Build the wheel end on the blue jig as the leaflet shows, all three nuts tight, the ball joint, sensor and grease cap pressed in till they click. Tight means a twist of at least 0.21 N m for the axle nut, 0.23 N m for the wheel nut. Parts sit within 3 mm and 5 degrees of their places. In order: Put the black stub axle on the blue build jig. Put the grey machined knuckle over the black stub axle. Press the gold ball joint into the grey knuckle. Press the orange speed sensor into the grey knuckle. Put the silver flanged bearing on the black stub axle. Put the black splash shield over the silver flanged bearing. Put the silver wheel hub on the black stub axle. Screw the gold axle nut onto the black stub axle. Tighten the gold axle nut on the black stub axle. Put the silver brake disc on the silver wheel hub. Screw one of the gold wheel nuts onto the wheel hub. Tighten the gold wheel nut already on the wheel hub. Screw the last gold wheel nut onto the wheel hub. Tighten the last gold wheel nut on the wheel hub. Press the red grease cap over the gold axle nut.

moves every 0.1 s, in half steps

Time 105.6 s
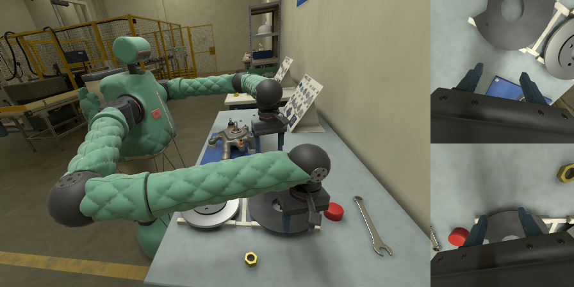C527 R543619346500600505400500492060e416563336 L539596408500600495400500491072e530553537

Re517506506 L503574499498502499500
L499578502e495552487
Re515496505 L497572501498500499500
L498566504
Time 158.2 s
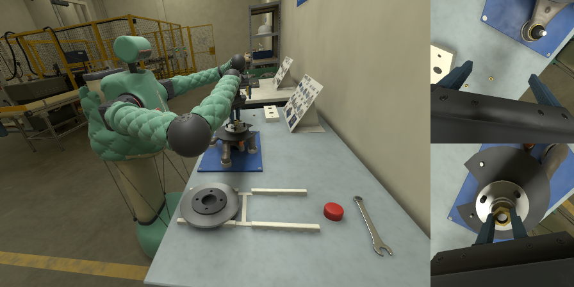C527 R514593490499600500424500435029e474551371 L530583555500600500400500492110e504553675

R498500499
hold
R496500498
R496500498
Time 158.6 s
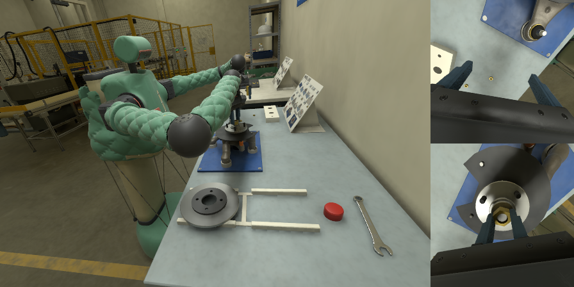C527 R514594490500600500424500435029e474551371 L530583555500600500400500492110e504553675

R496500498
R496498498
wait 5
R496498498500504500500
R496498498500516500500
R498500499500530500500
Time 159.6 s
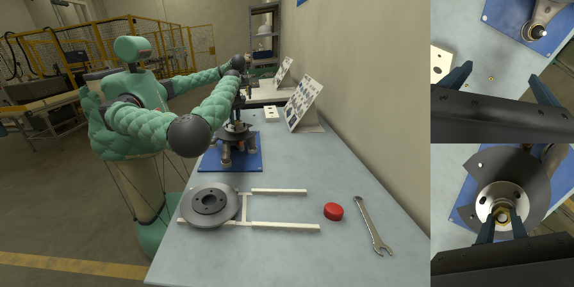C527 R514594490500600500421500439029e474551371 L530583555500600500400500492110e504553675

R498500499500542500500
R496500498500554500500
R496500498500568500500
R498500499500574500500
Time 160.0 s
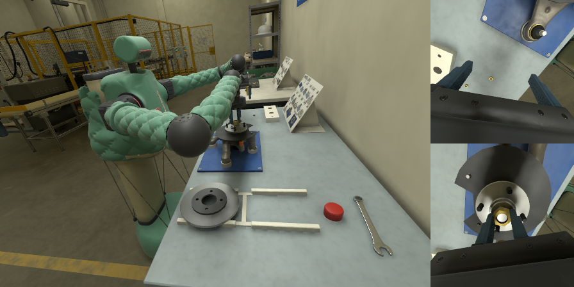C527 R515594490500600500403500474029e474551371 L530583555500600500400500492110e504553675

R498502499500576500500
R496500498500578500500
R496500498500578500500
R496500498500578500500
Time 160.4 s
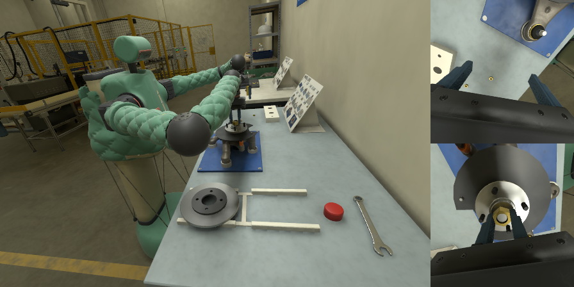C527 R515594490500600501405500530029e474550371 L530583555500600500400500492110e504553675

R496500498500578500500
R496500498500578500500
R496500498500576500500
R496500498500576500500
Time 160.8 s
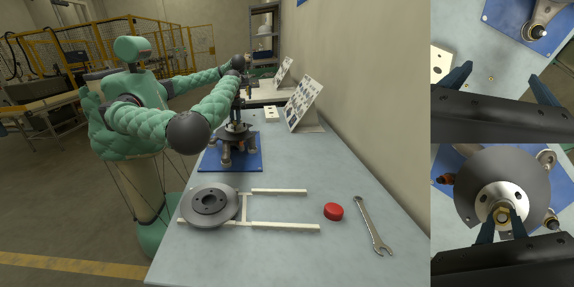C527 R515594490500600501436500577029e474549371 L530583555500600500400500492110e504553675

R497502496500578500500
R497502496500578500500
R496500498500576500500
R496500498500578500500
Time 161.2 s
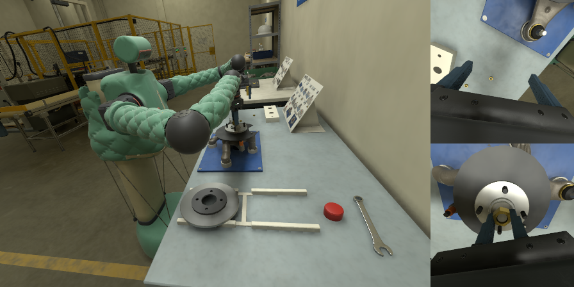C527 R516594490501600500488500599029e474548371 L530582555500600500400500492110e504553675

R496502498500576500500
R496500498500578500500
R496500498500576500500
R496500498500572500500
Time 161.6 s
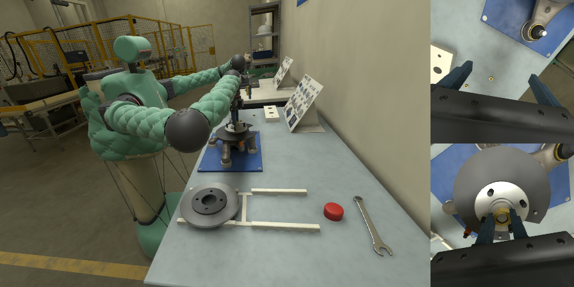C527 R516594490501600500544500590029e474547371 L530583555500600500400500492110e504553675

R496500498500562500500
R496500498500548500500
R496500498500536500500
R496500498500524500500
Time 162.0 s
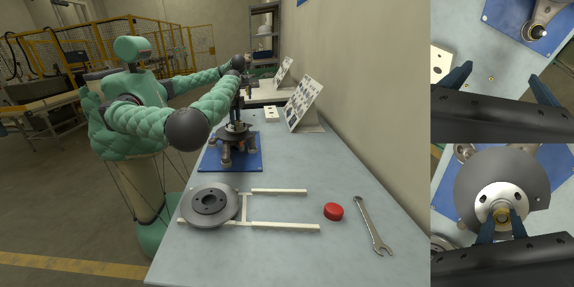C527 R516594489501600500573500568029e474546371 L530583555500600500400500492110e504553675

hold
hold
R496502498500500500506
hold
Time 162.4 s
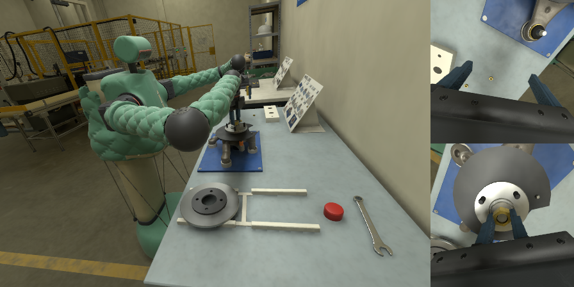C527 R516594489501600500576500565029e474546371 L530582555500600500400500492110e504553675

hold
hold
hold
R496500498
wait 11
R496500498500504500500
R496500498500516500500
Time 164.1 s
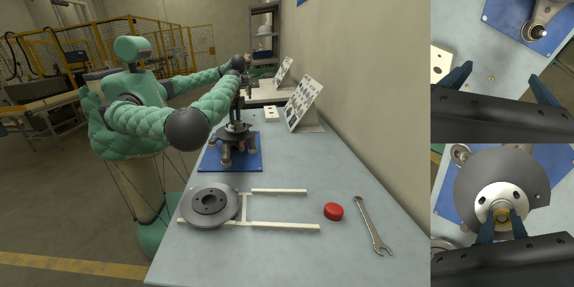C527 R516594489501600500578500563029e474546371 L530583555500600500400500492110e504553675

R496500498500526500500
R496500498500530500500
R496500498500532500500
R496500498500532500500
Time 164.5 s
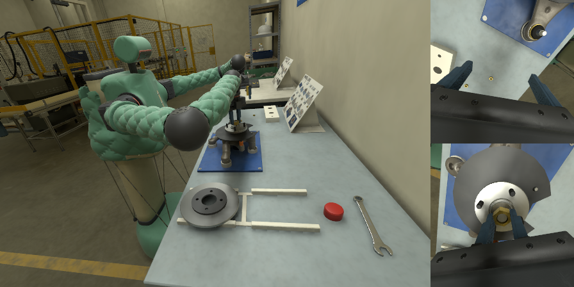C527 R516594489501600500590500544029e473546371 L530583555500600500400500492110e504553675

R496500498500530500500
R496500498500532500500
R496500498500532500500
R496500498500528500500
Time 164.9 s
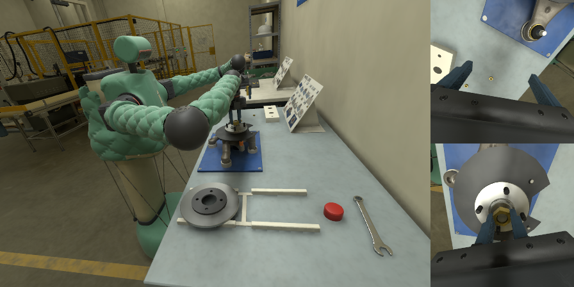C527 R515594489501600500597500522029e473545371 L530583555500600500400500492110e504553675

hold
hold
R498498499500500500516
hold
hold
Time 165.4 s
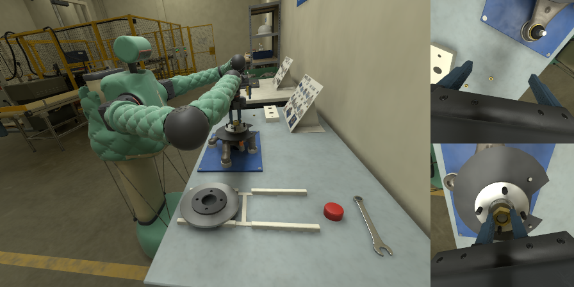C527 R515594489500600499598500519035e473545371 L530582555500600500400500492110e504553675

hold
hold
hold
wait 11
R496498498500492500500
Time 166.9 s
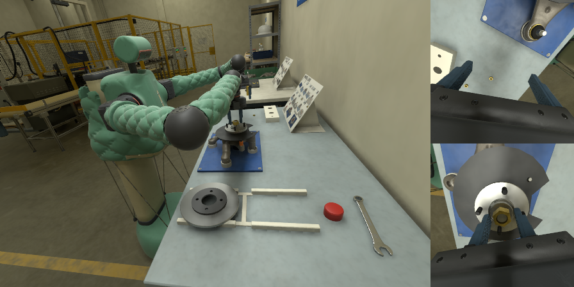C527 R515594489500600499598500519045e474545371 L530583555500600500400500492110e504553675

R496498498500470500500
R496496498500448500500
R496496498500438500500
R498498499500438500500
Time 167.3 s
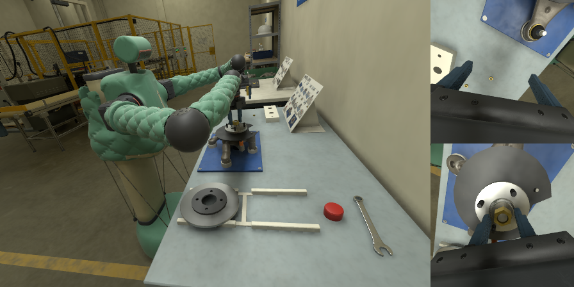C527 R515594489500600499584500555045e474547371 L530582555500600500400500492110e504553675

R498498499500438500500
R498498499501440498500
R498498499501440498500
R498498499500438500500
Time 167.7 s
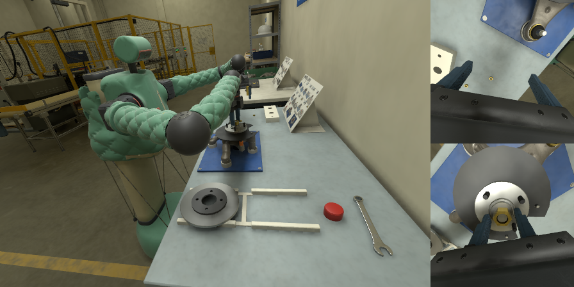C527 R516594490501600500551500586045e474549371 L530582555500600500400500492110e504553675

R498496499500438500500
R498498499500438500500
R496498498500438500500
R496496498500440500500
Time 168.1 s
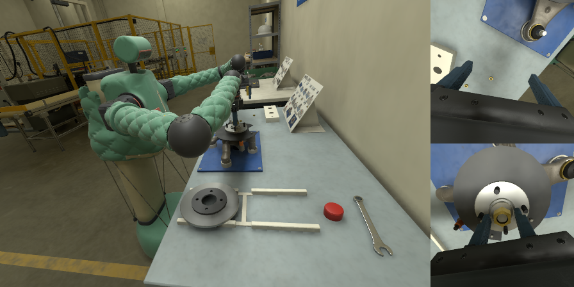C527 R515594490500600500507500600045e474551371 L530583555500600500400500492110e504553675

R498496499500440500500
R498498499500438500500
R498498499500438500500
R496498498500438500500
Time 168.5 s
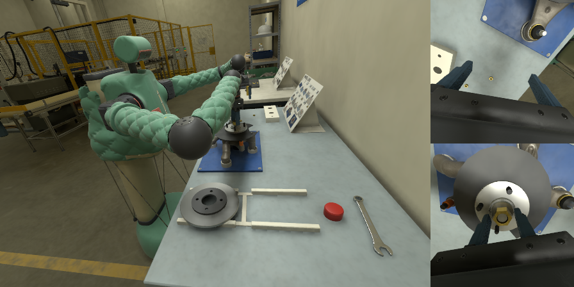C527 R516594490500600500461500592045e475553372 L530583555500600500400500492110e504553675

R496498498500438500500
R498498499500438500500
R498498499500438500500
R498498499500438500500
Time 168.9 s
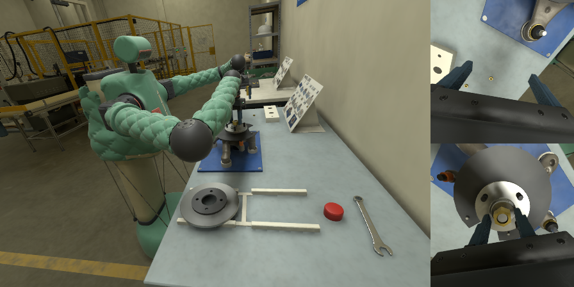C527 R515595490500600500424500565045e475555372 L530583555500600500400500492110e504553675

R496496498500440500500
R496496498502440501500
R498498499502440501500
R498498499500438500500
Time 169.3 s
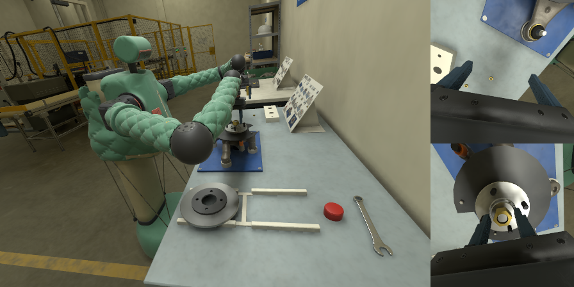C527 R515594490499600500403499524045e475557372 L530582555500600500400500492110e504553675

R496498498500438500500
R496498498500438500500
R496498498500446500500
R498496499500470500500
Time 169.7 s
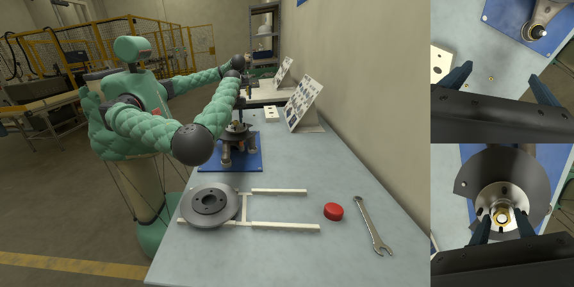C527 R515594490499600500401499483045e475558372 L530583555500600500400500492110e504553675

hold
R498498499501498498500
hold
hold
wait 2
